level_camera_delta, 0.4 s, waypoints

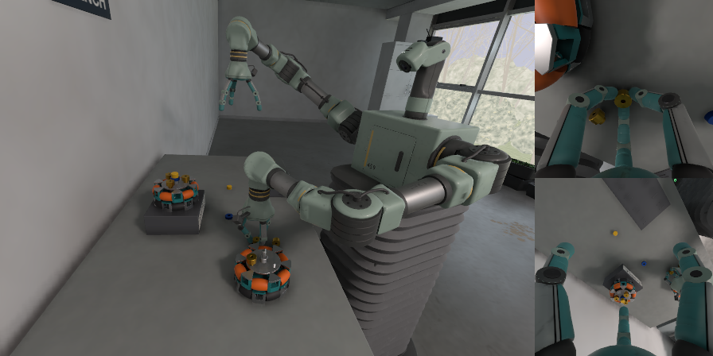R -101 148 977, 0 100 0, 41 0 -91, 142, tips 0 -82 147, 71 41 147, -71 41 147. L 1 493 637, 0 100 0, -99 0 13, 19, tips 0 17 146, 16 -10 146, -15 -8 146. Base. Camera 513, 3 41 91, 100 -7 0

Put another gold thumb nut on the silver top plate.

R500500500500500500500 L509436470500444501485t500488494i485510492m515509492 B500500500
